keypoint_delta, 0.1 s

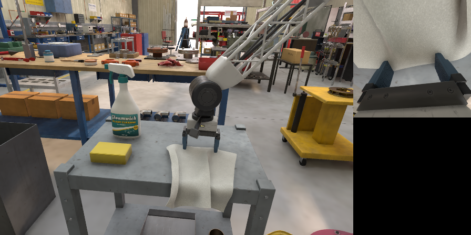R 91 372 627, 0 100 -1, -99 0 15, 94. Camera 385, 1 39 92, 100 -3 0

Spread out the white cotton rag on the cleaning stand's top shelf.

R502502536504500500495500501
